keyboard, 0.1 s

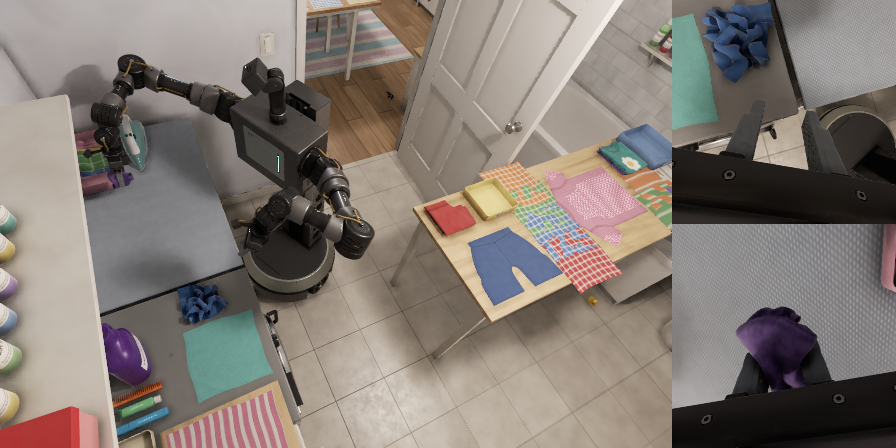R -759 1263 1007, -1 95 -31, -48 27 83, 26. L -214 1167 671, -50 87 -6, 4 9 100, 38. Base. Camera 2238, 8 83 56, 100 -9 0

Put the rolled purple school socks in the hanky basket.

R> a13 w9 k1 l1 x1
